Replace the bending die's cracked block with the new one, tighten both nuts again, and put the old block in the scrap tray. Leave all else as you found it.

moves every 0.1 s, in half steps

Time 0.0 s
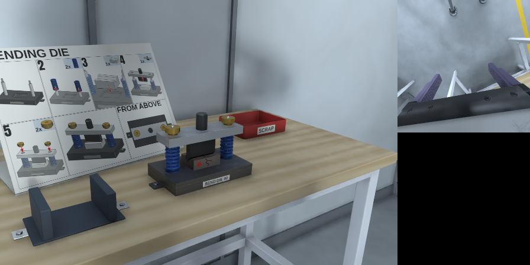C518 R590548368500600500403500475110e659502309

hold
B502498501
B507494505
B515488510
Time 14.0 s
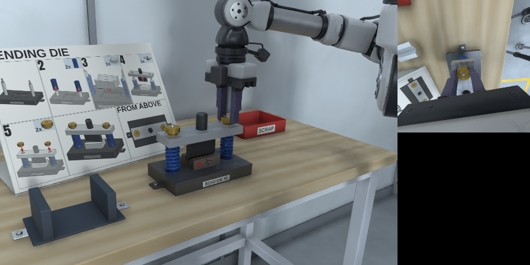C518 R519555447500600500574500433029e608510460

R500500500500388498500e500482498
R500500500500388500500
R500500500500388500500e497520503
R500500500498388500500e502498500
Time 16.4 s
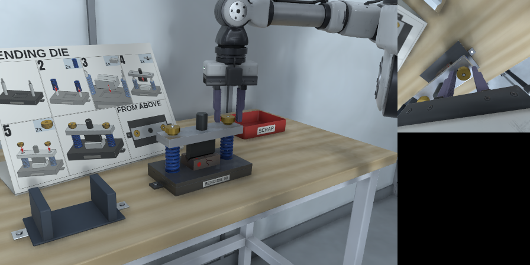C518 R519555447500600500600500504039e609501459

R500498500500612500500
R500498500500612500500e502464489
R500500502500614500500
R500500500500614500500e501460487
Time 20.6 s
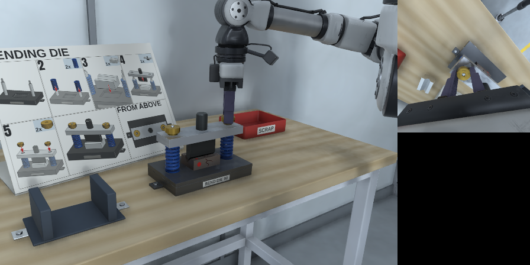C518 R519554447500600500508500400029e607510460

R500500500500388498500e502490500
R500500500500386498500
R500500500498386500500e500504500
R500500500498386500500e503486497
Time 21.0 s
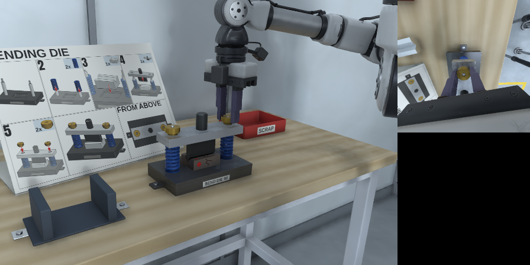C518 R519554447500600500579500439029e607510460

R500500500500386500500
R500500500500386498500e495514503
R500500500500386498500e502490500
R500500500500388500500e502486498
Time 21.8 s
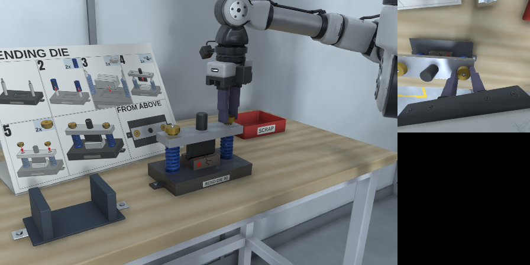C518 R519554447500600500554500584029e607509460

R500500500500394500510
R500500500500432500500
R500500500500474500500
hold
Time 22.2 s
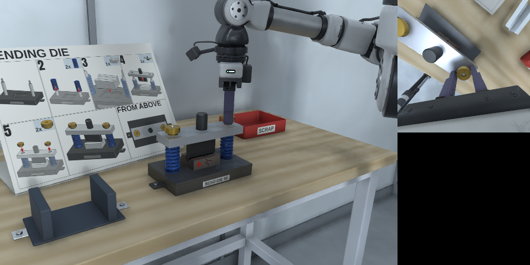C518 R519554447500600500506500600039e607511461

R500500500500508500500
R500500500500546500500e502484498
R500500500500588500500
R500500500500610500500e505470495
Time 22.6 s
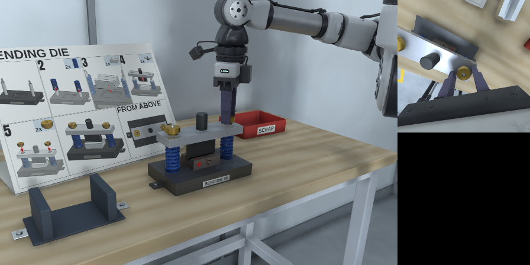C518 R519554447500600500528500596039e608509460

R500500500500614500500
R500500502500614500500e505466493
R500500500500612500500
R500498500502612500500e505466493
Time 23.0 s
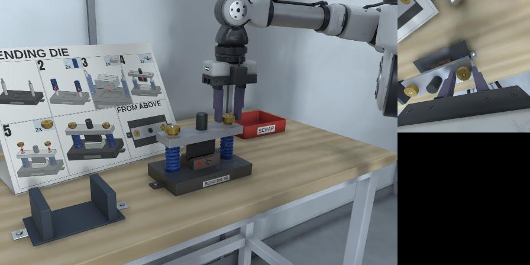C518 R519554447500600500594500535039e609502459

R500500500502612500500e502464491
R500500500500614500500e504460489
R500500500500614500500
R500500502500614500500e502464489
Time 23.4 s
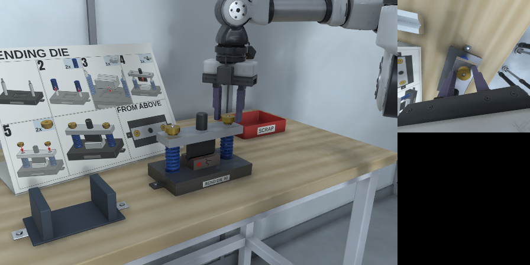C518 R519554447500600500589500455039e609495457

R500500500500612500500
R500498500500612500500e501482494
R500500500500612500500e502496498
R500500500500614500500
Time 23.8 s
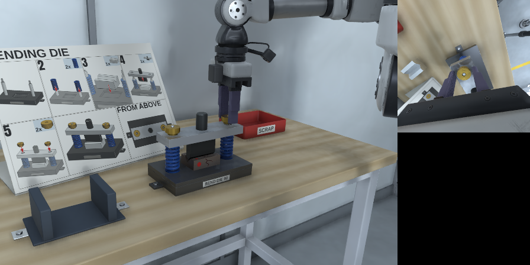C518 R519554447500600500527500404039e609490456

R500500500502614500500e498498500
R500500500502614500500
R500500500500612500500e502504502
R502500500500612500500e502506502
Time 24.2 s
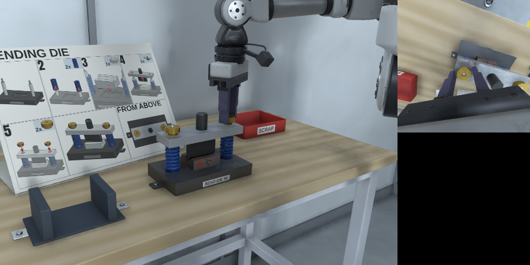C518 R519554447500600500447500415039e609489455

R500500500500614500500
R500500500500614500500e500506502
R500500500500612502500
R500500500500612502500e502502500
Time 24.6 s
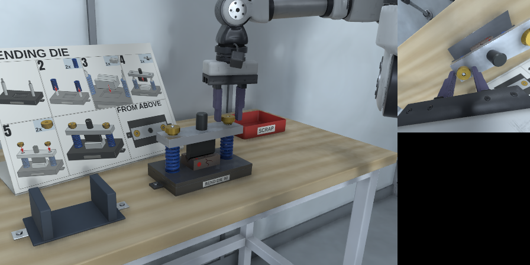C518 R519554447500600500402500481039e609490455

R500500500502614500500e498498500
R500500500500614500500
R500500500500614500500e500506502
R500498500500612500500
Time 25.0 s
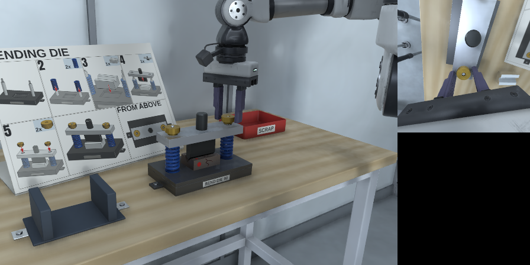C518 R519554447500600500420500560039e609490455

R498500500500604500478
R500500500500568500500
R500500500500528500500
hold
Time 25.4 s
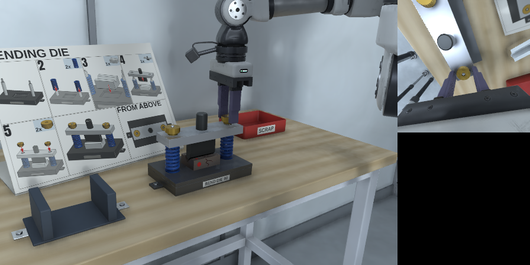C518 R519554447500600499459501591039e609487455

R500500500
hold
hold
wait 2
R500500500502454500500
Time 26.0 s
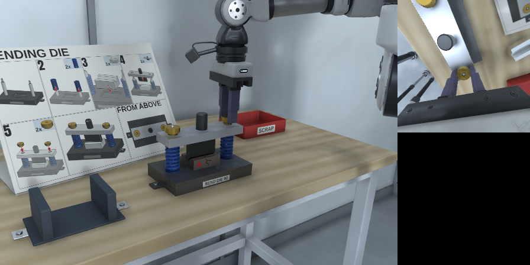C518 R519554447500600499457501590029e609487455

R500500500500408500500e502528510
R500500500500388500500
R500500500500388500500
R500500500500386500500e498536511
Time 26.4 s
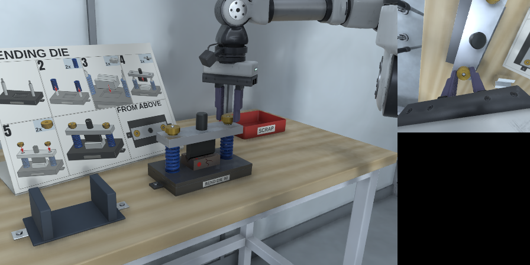C518 R519554447500600500405500531029e609495457

R500500500498386500500
R500500500498386500500
R500500500498386500500e500536508
R500500500500386500500
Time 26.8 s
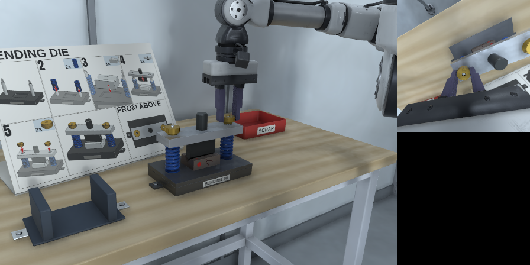C518 R519554447500600500413500450029e609502459

R500500500500388500500e497530507
R500500500500388500500
R500500500500386500500e497526505
R500500500500386500500
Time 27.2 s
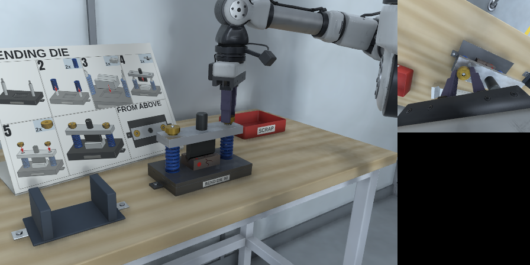C518 R519554447500600500478500403029e608508460

R500500500500388500500e500502500
R500500500500388500500e502486498
R500500500500386498500
R500500500500386498500e495514503
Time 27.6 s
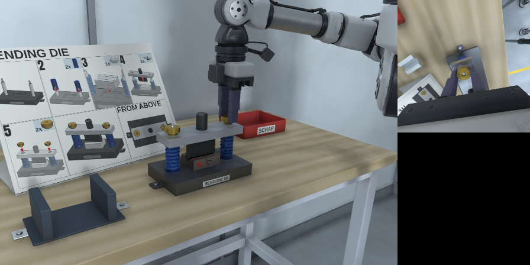C518 R519554447500600500556500417029e607509460

R500500500498386500500e502490498
R500500500498386500500e503486497
R500500500500386500500
R500500500500386500500e498502500
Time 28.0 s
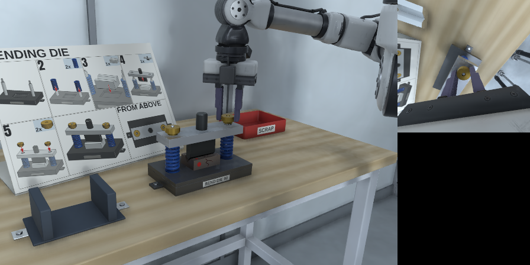C518 R519554447500600500599500486029e608510460

R500500500500388498500e504486499
R500500500500388498500e498496500
R500500500498386498500
R500500500500386498500e500494500
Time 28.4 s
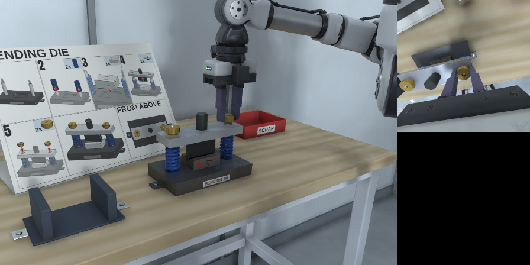C518 R519554447500600500577500563029e607510460

R500500500500386500500e502484498
R500500500500386500500
R500500500500394500510e497518503
R500500500500434500500
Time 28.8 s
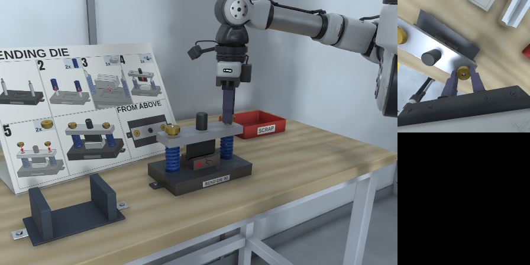C518 R519554447500600500511500599029e607511461

R500500500500474500500
hold
R500500500500508500500
R500500500500548500500
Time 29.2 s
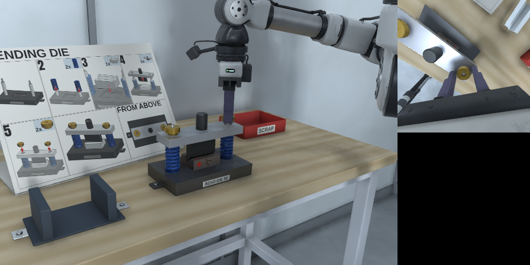C518 R519554447500600500512500599039e607511461

R500500500500588500500e505480497
R500500500500608500500
R500500500500612500500e507470494
R500500500500614500500
